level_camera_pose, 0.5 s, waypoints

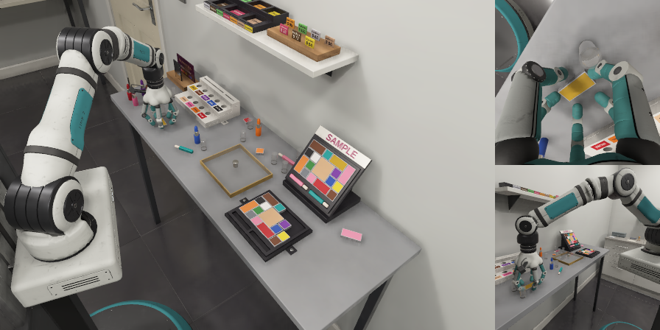R -324 807 1154, 0 100 0, 91 0 42, 56, tips 0 -35 147, 36 -12 147, 22 30 147, -21 29 147, -34 -11 147. Base. Camera 826, 0 67 74, 100 0 0
R419702538500600500591500542056t500500500i500500500m500500500r500500500l500500500 B500500500

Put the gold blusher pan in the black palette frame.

R419702538500600500591500542035t500511500i498501500m494492500r507491500l502501500
